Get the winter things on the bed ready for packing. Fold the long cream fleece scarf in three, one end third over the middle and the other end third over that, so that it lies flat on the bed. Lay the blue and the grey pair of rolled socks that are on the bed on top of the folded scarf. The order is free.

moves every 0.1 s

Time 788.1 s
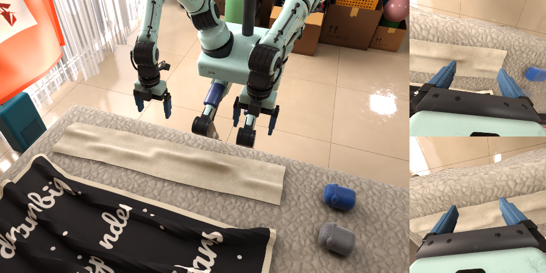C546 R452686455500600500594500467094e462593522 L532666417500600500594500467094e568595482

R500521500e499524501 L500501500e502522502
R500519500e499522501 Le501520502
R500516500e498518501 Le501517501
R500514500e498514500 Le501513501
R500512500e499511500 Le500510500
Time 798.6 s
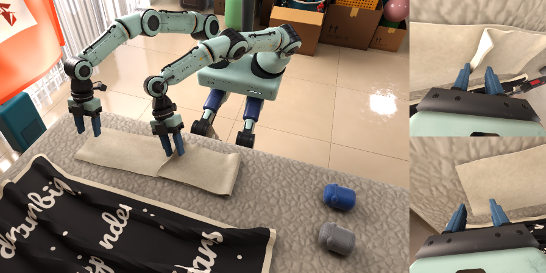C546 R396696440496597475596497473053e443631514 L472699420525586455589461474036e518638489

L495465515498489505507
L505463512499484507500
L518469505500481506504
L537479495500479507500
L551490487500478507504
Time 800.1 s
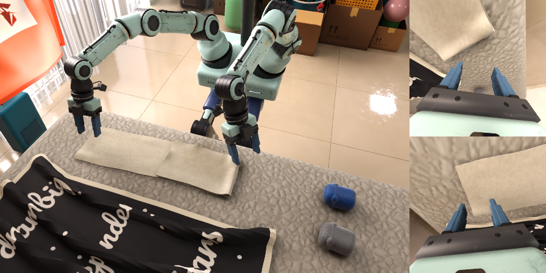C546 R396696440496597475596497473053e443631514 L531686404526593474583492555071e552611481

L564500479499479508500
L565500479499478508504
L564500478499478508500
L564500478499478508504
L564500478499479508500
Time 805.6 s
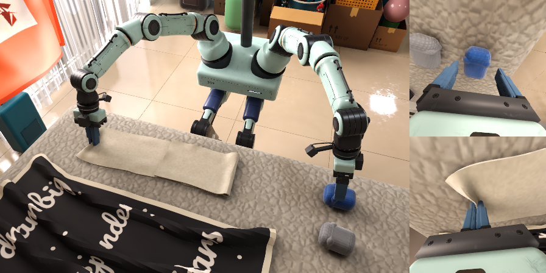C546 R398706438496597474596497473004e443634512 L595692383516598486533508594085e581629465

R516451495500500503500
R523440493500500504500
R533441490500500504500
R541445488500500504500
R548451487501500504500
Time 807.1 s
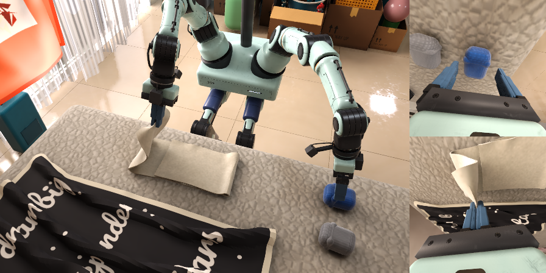C546 R462666419480595475595512473004e475609510 L595692383516598486533508594085e581629465

R566515481500499507500
R564520482500499509500
R562526483499499510500
R558531485499499510500
R554534486499499509500
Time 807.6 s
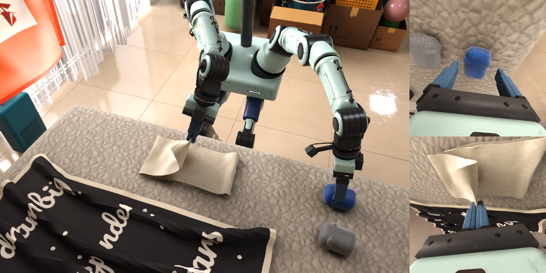C546 R488676412469591474594524474004e492615502 L595692383516598486533508594085e581629465

R548537487499499509500
R543538488499499508500
R539541489499499508500
R536541489499499508500
R532540490499499508500
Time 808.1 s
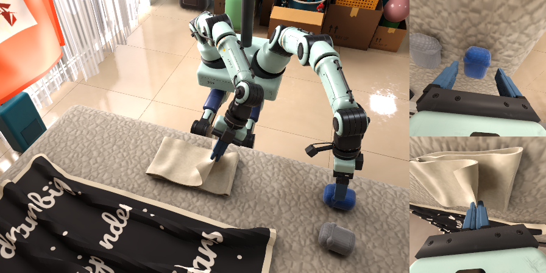C546 R505692407459587473590534475004e507628495 L595692383516598486533508594085e581629465

R527534492499499506500
R518523495500499504500
hold
R502503499500500501500
R500500500
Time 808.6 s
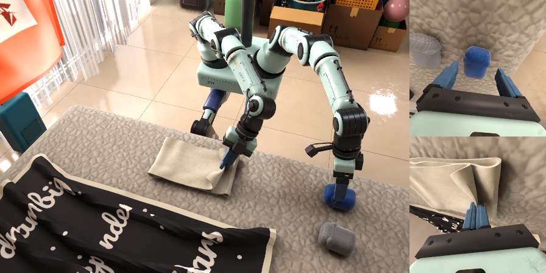C546 R511700406455585472589538475004e514639493 L595692383516598486533508594085e581629465

hold
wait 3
R501499500500500500518 L502506499
R502497501500500500524 L503513497500500499500
R505491503 L504519496499500499500
R508484506500500500508 L504520495
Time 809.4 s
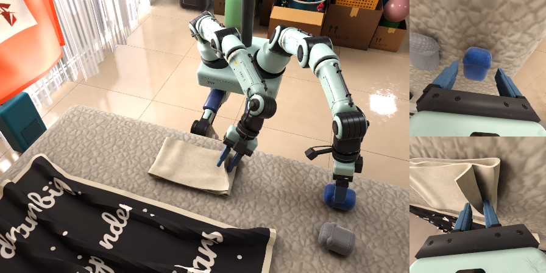C546 R511699406455585472589538475028e515638493 L596695382516598486533508594085e581631465

R512471509500500498500 L505520496499501499500
R512462512501500496506 L505521496499501499500
R496460518501501493500 L505520495
R474465523502501492500 L504519496499500499500
R453476526502501491500 L503513497
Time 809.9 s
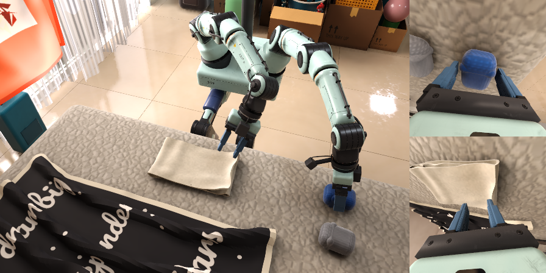C546 R513686411459587473591534475042e511624498 L598703380517597484534509594085e581635463

R442487527502501491504 L502507499500500499479
R436493527502501492500 L501502499
R434496526502501492503 L500501500500500500467
R433496526502501492500 L500500500
R433496526501501492500
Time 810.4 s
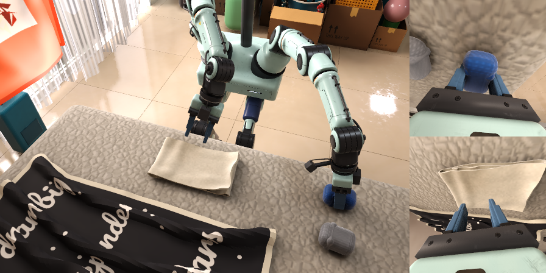C546 R486681422471593475594523475049e490608508 L598705380518597484533509594049e581636463

R434495526501501492500
R434495525501501493504 L500500500500500500494
R434496525502501493500
R434496525502501493503
R433495526502501492500
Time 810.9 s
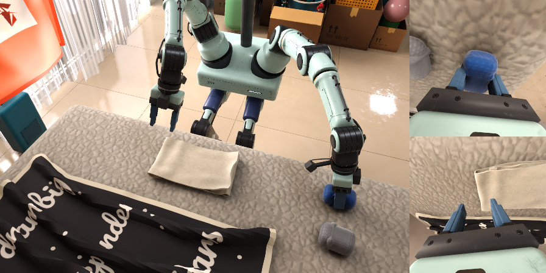C546 R459679433481596477596513474056e472602518 L598705380518597484533509594047e581636463

R434495526501501492500
R434495525501501492500
R435495524501500493503
R442496522501500494500
R453496518501500495500
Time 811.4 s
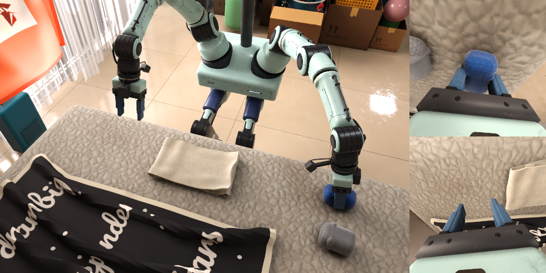C546 R432677443491597479596503473059e460603524 L598705380518597484533509594047e581636463

R471498512
R485499505
hold
hold
hold
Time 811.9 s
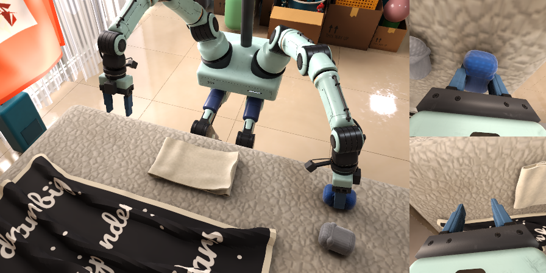C546 R424677446494598480596500473059e457604525 L598705380518597484533509594047e581636463

L496484501500506500500
R500500500 L491468502500511500500
L482453504500517500500
L473450507500520500500
L463457510500522500500
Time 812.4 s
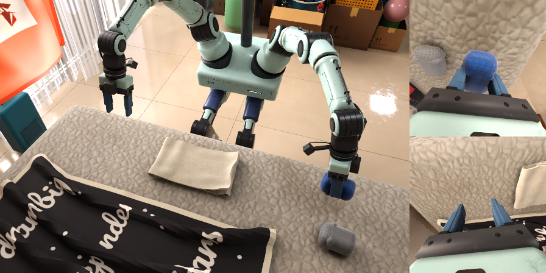C546 R424677446494598480596501473059e457604525 L593693381515597481548509587046e580627466

L454468513500523500500
L444481516500523500500
L437491519501522500500
L433497520501522500500
L432500521501522500500
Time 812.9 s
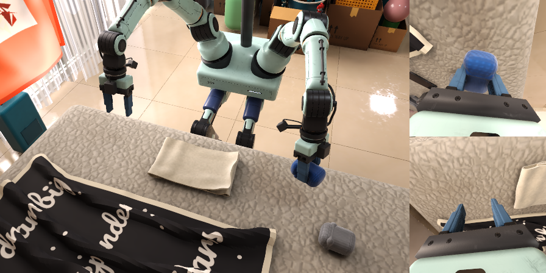C546 R424677446494598480596501473059e457604525 L568685388508597478575509565046e575615474

L432501521500522500500
L431501520500522500500
L432501520500522500500e485494507
L431502520500522500500e484498505
L432502521500522500500
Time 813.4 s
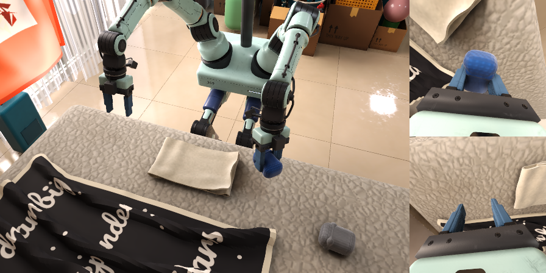C546 R424677446494598480596501473059e457605525 L540685396501597476592509538046e569611477

L431502522500522500500
L431501521500522500500
L432501521500522500500
L432501521500522500500
L432501521500522500500
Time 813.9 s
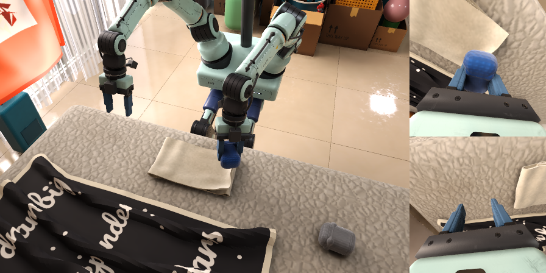C546 R424677446494598480596501473059e457605525 L511686405494597477599508508046e559612478

R500500500500500499500 L431502521500522501500
L432502521500522501500
L435506521500522500500
L440512519500521500500
L452523516500515500500
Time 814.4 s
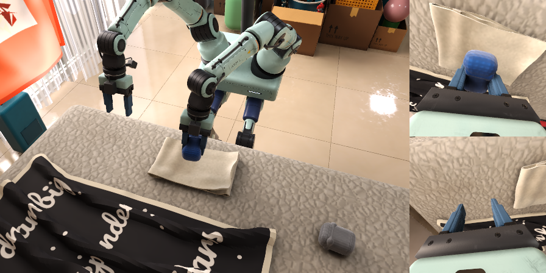C546 R424677446495598480596500473059e457605525 L485688414487597481597508477046e546620478

L464532511
L477537507
L486536504
L494526501
L498514500
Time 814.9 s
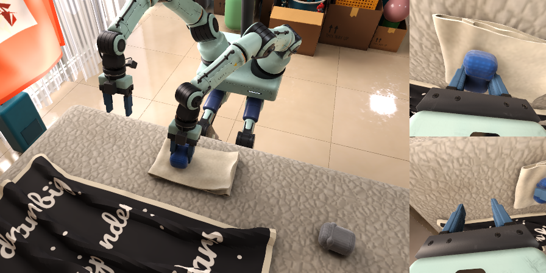C546 R424677446495598480596500473059e457605525 L476702416486597481596509473046e538628477

hold
hold
hold
L500501500500500500526
hold
hold
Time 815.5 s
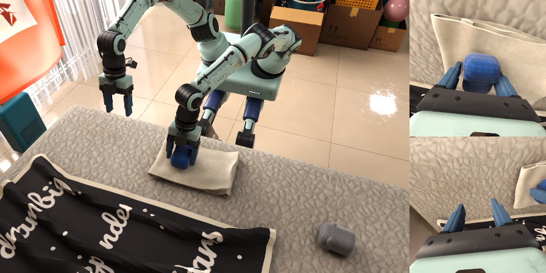C546 R424677446495598480596500473059e457605525 L476702416486597481596509473072e538628477

hold
L501490500499498500500
L502473500496494500500
L504456499492488500503
L508445498489484500500
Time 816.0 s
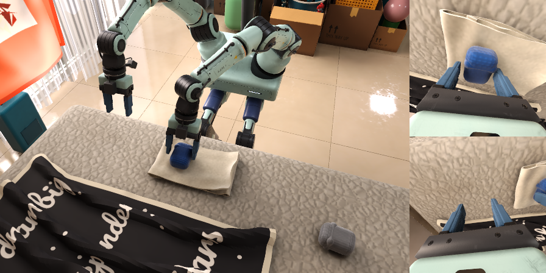C546 R424677446495598480596500473059e457605525 L477693416487596475598508480075e539624479

L517448493487482500500
L529458486487481500500
L543474477487481500505
L554487470487481500500
L561496466487481500500
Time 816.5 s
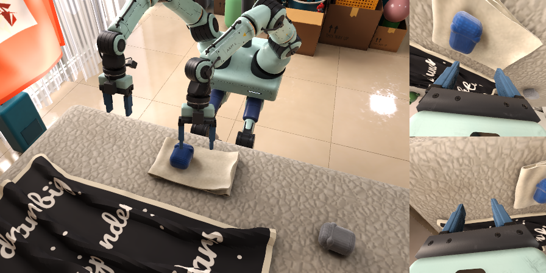C546 R424677446495598480596500473059e457605525 L492680408497589455600506506080e544611486

L564500465486481500500
L565502465486481500504
L566502465486481500500
L566502465487481500500
L566502465487481500500
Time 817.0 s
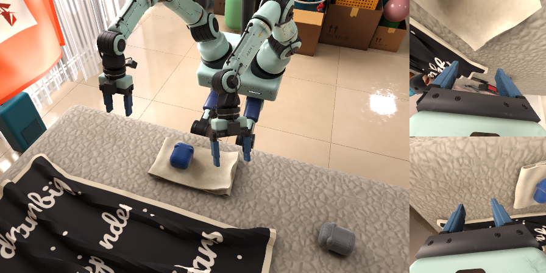C546 R424677446495598480596500473059e457605525 L519680394511579440595510531084e550606487

L566502465487481500504e507502495
L567501465487481500500e504505492
L567501466487481500500
L567501466486481500500
L566502466486481500505
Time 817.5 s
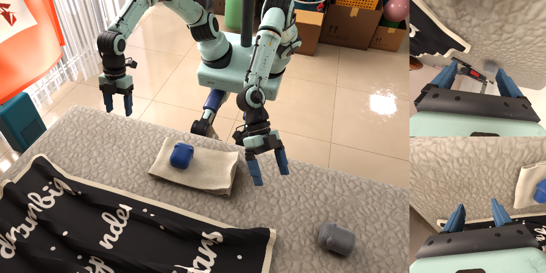C546 R424677446495598480596500473059e457605525 L547681379529567431583519553093e551609484

L566502466486481500500
L562504467488483500500
L556507468490487500500
L548512469493491500500
L541517470
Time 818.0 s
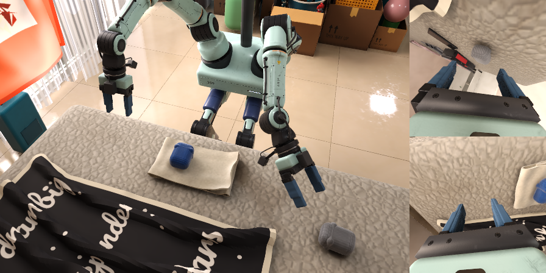C546 R424677446495598480596500473059e457605525 L570684366543557430571527565093e551619476

L534519471
L529520473
L522515479
L514509488
L505504495
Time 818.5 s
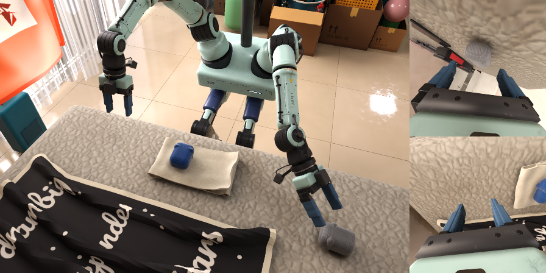C546 R424677446495598480596500473059e457605525 L580690357544556430570528566093e557630468

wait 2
L500500500
L501501499
L506508492499500500500
L511516484
L514522479
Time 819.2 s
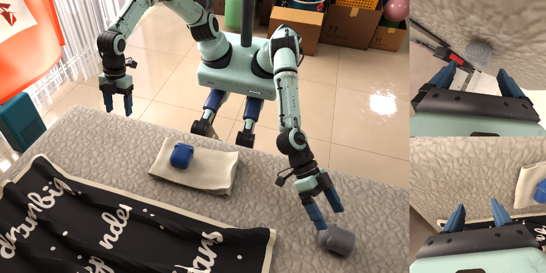C546 R424677446495598480596500473059e457605525 L582692355544556429570528565093e558633466

L514522477
L513520478
L513518479
L510512486
hold
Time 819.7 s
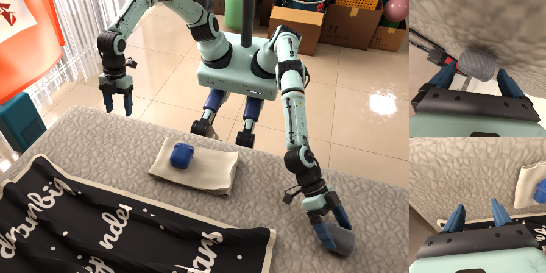C546 R424677446495598480596500473059e457605525 L587701346544556429570528566093e565650460

L501501497499500500500
L500500499499500500477
hold
hold
hold
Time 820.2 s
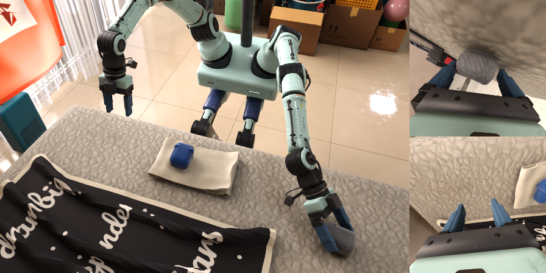C546 R424677446495598480596500473059e457605525 L588701345544555429570529565093e566651460

hold
L500500500500500500497
hold
hold
L500500500500500500490
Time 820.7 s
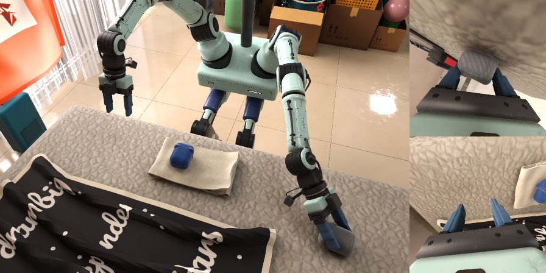C546 R424677446495598480596500473059e457605525 L588701345544555429570529565069e566651460

L500500500500500500490
L500501500500500500490
L500501500500500500490
L500501500500500500490
L500501500500500500490
